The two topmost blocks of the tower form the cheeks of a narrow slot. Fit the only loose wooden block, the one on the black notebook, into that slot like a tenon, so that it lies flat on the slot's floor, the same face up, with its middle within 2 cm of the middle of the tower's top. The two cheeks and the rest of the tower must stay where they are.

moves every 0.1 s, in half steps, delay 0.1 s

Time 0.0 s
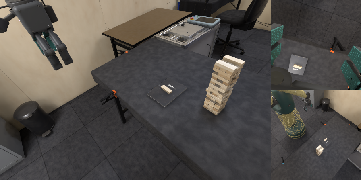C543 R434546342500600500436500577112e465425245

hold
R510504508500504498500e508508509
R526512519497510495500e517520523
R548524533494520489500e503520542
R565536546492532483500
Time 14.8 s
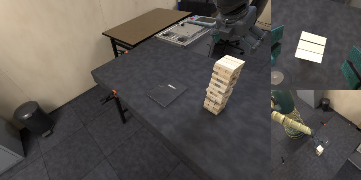C543 R577563366547582533557500418112e510466245

R464464475
R472478481
R479486488
R489494494
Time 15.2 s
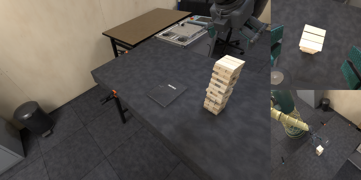C543 R571557361547582533557500418112e507459240

hold
hold
hold
hold
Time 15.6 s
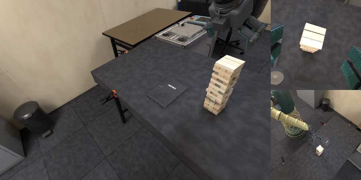C543 R571557361547582533557500418112e507459239

hold
hold
hold
hold
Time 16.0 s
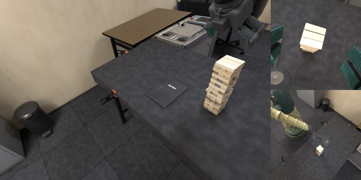C543 R571557361547582533557500418112e507459239

hold
hold
hold
hold
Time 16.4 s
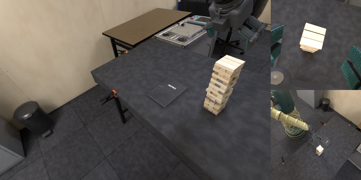C543 R571557361547582533557500418112e507459239

done
